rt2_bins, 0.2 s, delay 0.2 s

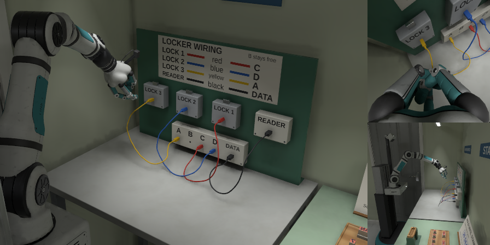R 745 219 253, 62 -17 -76, -78 -7 -62, 33, tips 0 20 121, -21 6 84, 16 21 147, -15 22 147, 11 14 100. Base. Camera -394 -711 788, 77 48 -41, 53 -85 1

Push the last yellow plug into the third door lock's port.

0 100 131 139 129 128 129 195 128 128 127 128 128 128 128 128 128 128 128 128 128 128 128 128 128 128
